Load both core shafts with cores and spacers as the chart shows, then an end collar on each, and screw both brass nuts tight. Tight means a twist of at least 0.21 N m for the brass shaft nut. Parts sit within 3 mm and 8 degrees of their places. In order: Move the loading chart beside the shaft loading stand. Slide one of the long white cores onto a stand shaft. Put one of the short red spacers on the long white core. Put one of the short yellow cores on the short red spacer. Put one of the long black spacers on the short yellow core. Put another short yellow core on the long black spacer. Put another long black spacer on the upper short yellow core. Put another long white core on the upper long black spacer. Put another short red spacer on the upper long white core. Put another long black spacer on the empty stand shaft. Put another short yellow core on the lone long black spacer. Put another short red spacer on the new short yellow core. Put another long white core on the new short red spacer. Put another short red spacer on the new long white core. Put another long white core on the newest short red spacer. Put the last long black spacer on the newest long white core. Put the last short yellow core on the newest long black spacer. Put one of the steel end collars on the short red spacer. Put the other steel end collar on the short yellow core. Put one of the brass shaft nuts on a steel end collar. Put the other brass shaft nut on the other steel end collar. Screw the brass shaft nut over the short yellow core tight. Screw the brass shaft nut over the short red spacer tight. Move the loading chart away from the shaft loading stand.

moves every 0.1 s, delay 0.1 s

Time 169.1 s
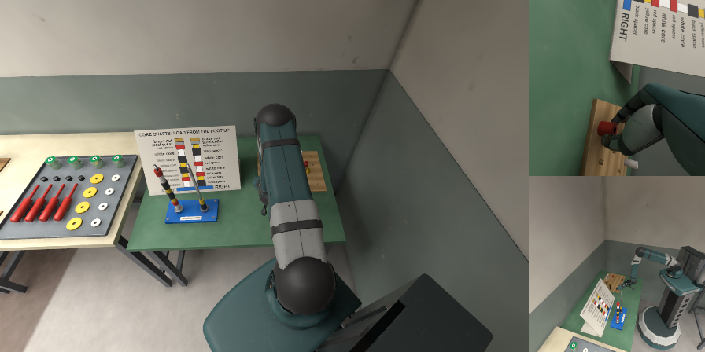C552 R503722412542577548424500565009t515530624i515564625m507543571e506592362 E464552

Rm500500497
hold
R500494500m500500497
R500482499
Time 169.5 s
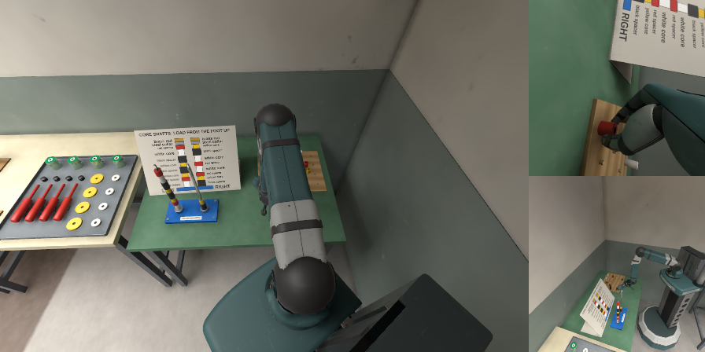C552 R503722412542577548424500565008t515530624i515564625m507544568e506591362 E464552

R495468497500499500500
R488458494500497500500
R481453491500495500500
R476452489500494500500
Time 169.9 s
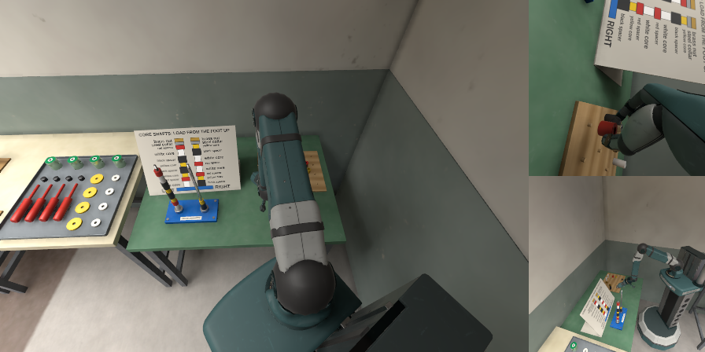C552 R499708410541576550423500563008t515530624i515564625m507544566e504575355 E464552

R472454487500493500500
R470455486500493500500
R469456486500492500500
R467457485500492500500
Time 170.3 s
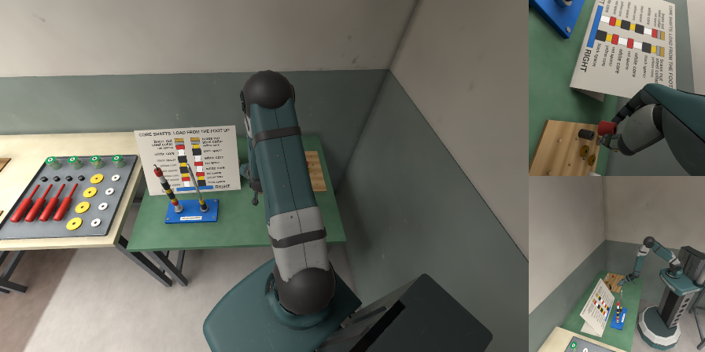C552 R488689405536576554417500555008t515530624i515564625m507544566e500558341 E464552

R466458485500492500500
R465459485500492500500
R464459485499491500500
R463460484499491500500
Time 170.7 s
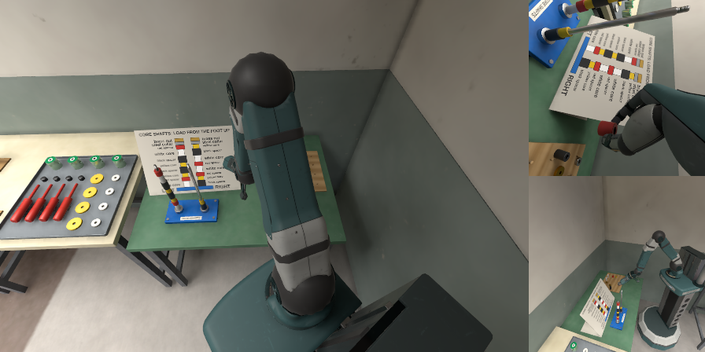C552 R473671398529576558410500544008t515530624i515564625m507544566e498545325 E464552

R463461483500491501500
R462462483500491501500
R461464482500490500500
R460465482500490500500
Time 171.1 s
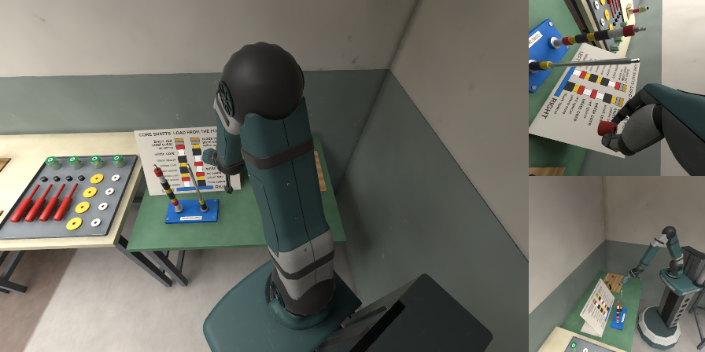C552 R458655392521576561405500532008t515530624i515564625m507544566e500537310 E464552

R458468482500490500500
R457473481499490500500
R461483483499491500500
R470495486500493501500
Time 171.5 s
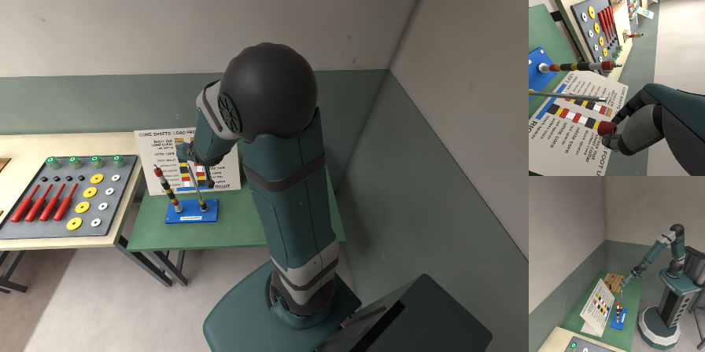C552 R441642384512576563402501518008t515530624i515564625m507544566e501534302 E464552

R480503491500496501500
hold
hold
hold
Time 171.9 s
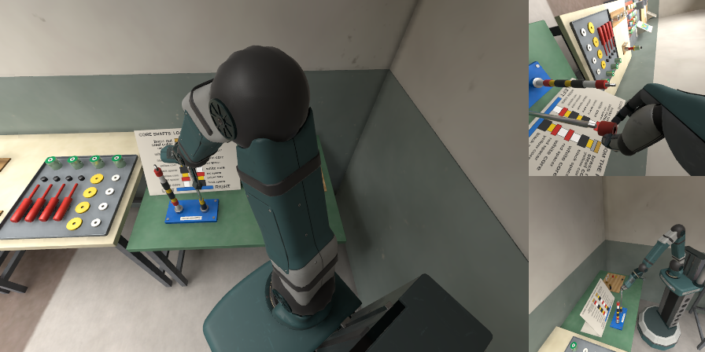C552 R435642381509577564401500513008t515530624i515564625m507544566e499535302 E464552

hold
hold
R500501499
R500502499
R500504500
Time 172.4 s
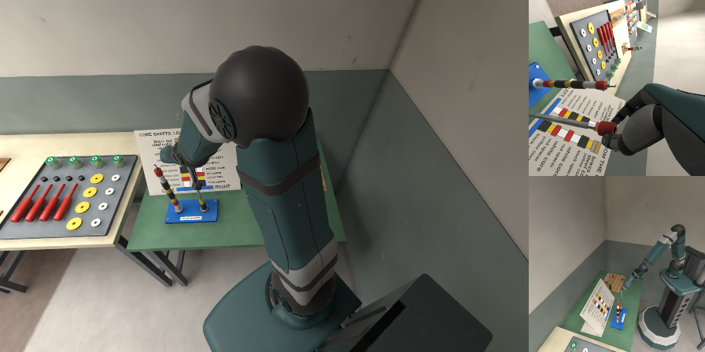C552 R434643381509577564401500513008t515530624i515564625m507544566e499535302 E464552

R501505500
R501505500
R501504500
R500504500
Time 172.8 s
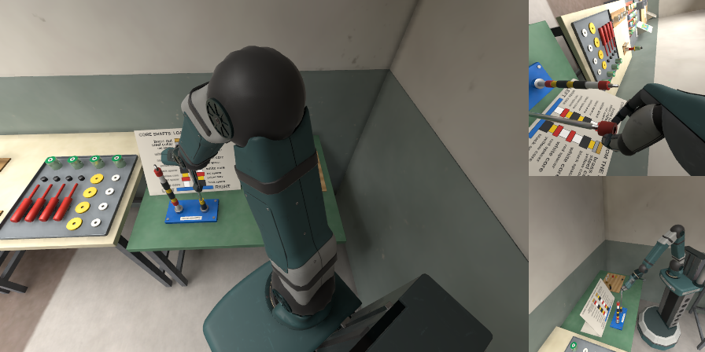C552 R435645381509577564401500513008t515530624i515564625m507544566e498536303 E464552

R500504500
R500503500
hold
hold
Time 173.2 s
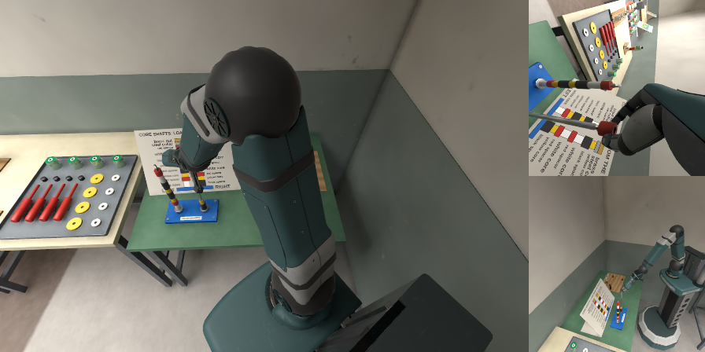C552 R435646381509577564401500513008t515530624i515564625m507544566e497536304 E464552

hold
R500511500
R500523500
R500537500
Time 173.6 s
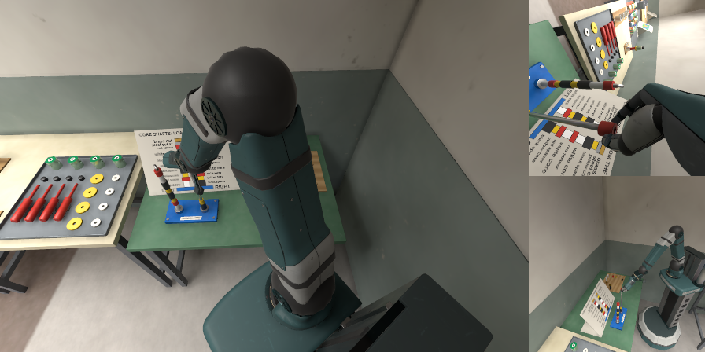C552 R435651381509577564401500513008t515530624i515564625m507544566e495538307 E464552

R500545499
R500551499
R500552499
R500552499
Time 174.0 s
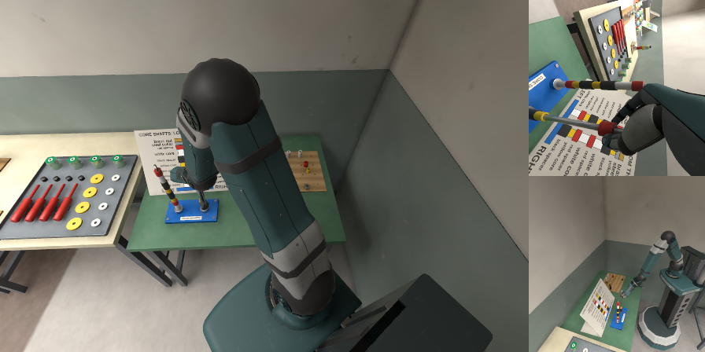C552 R435671381509577564401500513008t515531624i515564625m507544566e483548320 E464552

R500552499
R500551499
R500549499
R500540499
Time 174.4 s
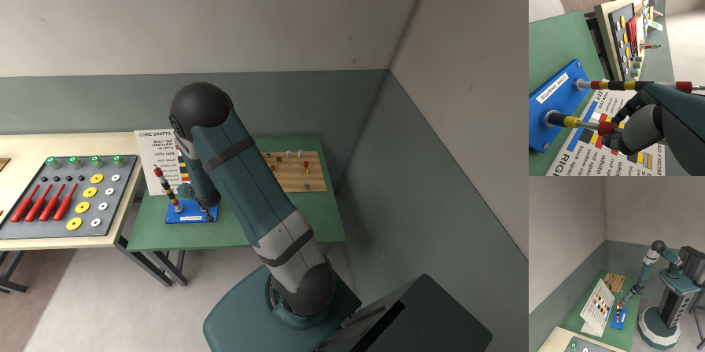C552 R435692381509577564401500513008t515531624i515564625m507544566e473564331 E464552

R500529499
R500514499
R500505499
hold
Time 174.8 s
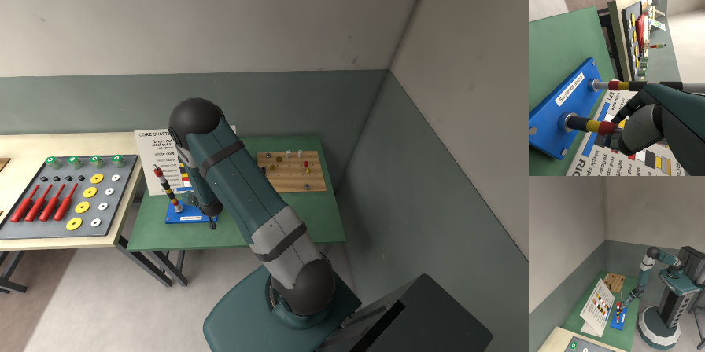C552 R435700381509576564401500513008t514531624i515564625m507544566e470571335 E464552

hold
R500500499t502504499i501495499m500501499
R500499499t501502500i500498500m500500499
Rt500499500i500501500m500499500
R500498497t500497500i500503500m500499501
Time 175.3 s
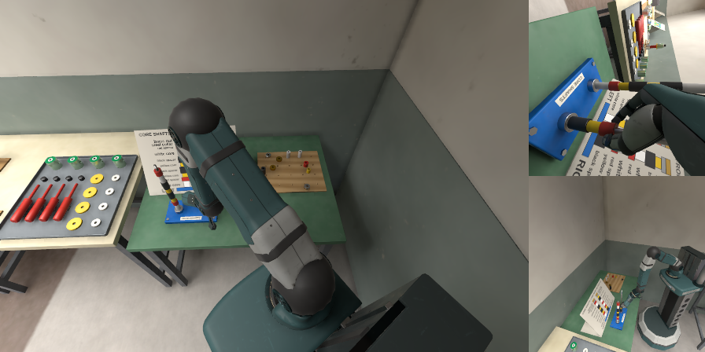C552 R435700380508577564401500513009t514530625i515565625m507544565e470570335 E464552

R500494491500498500500t500495500i500505500
R502488484t500491500i500508500m500501503
R513486481t501493500i500505500m500500505
R526487483500502500500m499500506
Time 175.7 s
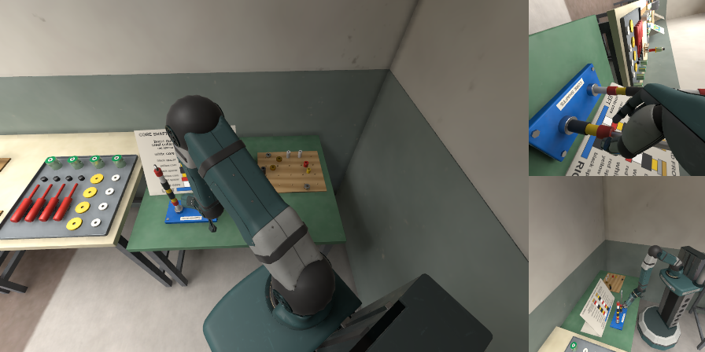C552 R437696375507577564401500512020t514523625i515573625m507544569e471566332 E464552

R540492491500506500500m499500505
R549496500500509500500
R553500509500512500500
R553503515500513499500m500500501
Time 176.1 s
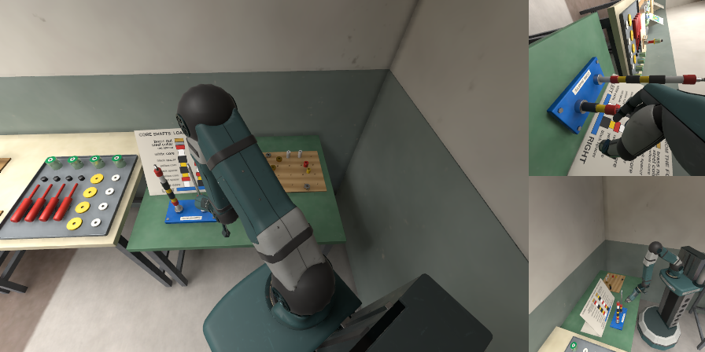C552 R456694374515577563403499523022t515521624i515573625m506543573e478563335 E464552

R552504520500514499500
R551504524500515499500
R550505528500515500500
R549506531500514500500
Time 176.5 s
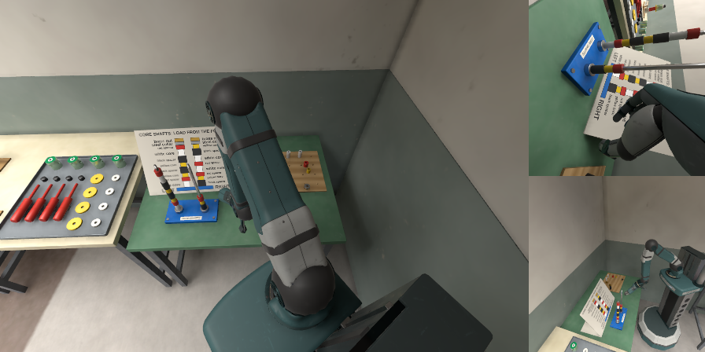C552 R476696383527577558410500543022t515521624i515573625m506543574e489564343 E464552

R547507534500514499500
R546507536500513499500
R545507538501513500500
R543507539501512500500
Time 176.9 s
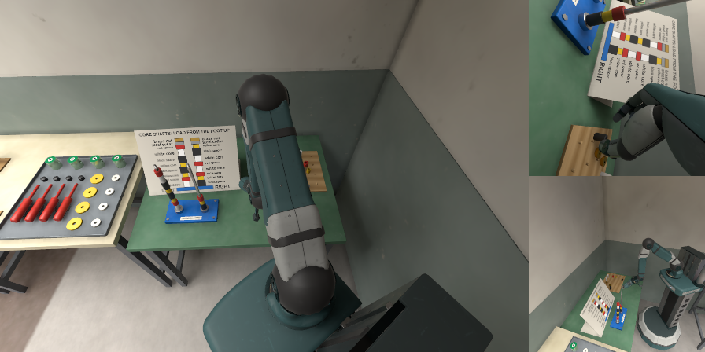C552 R495699397538577552419500559022t515521624i515573625m506543574e502568350 E464552

R541508540500511499500
R539507541500510499500
R538507542500509500500
R536507543500508500500
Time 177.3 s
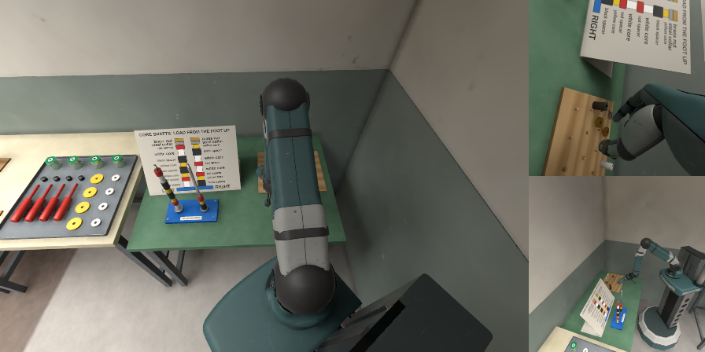C552 R512702414545577545429500570022t515521624i515573625m506543574e512573355 E464552

R534508544500507500500
R532508546501507500500
R530508547501506500500
R529509547500505500500
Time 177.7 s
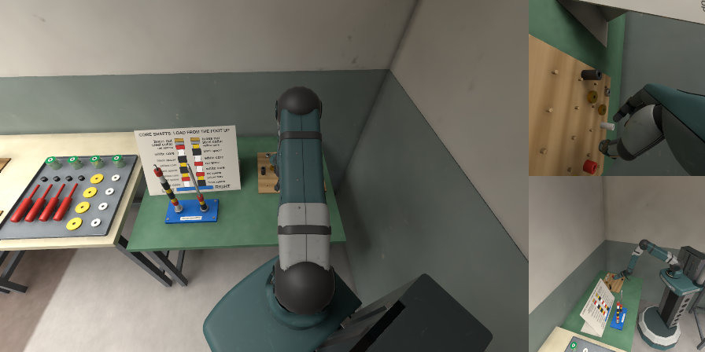C552 R525706433550577541437500577022t515521624i515573625m506543574e519581359 E464552

R528509547500504500500
R526509547500504500500
R525509546501504500500
R524509543501503500500
